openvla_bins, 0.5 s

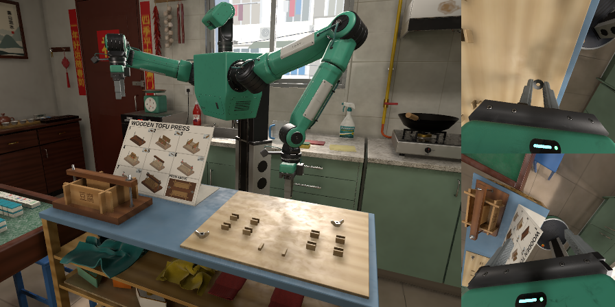R -467 -248 1268, -1 96 27, -21 -27 94, 110. L 203 141 1049, 0 96 27, 40 -25 88, 21. Base. Camera 476, 0 -96 -27

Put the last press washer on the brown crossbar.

128 128 128 128 128 128 255 32 113 124 128 128 128 0 128 128 128
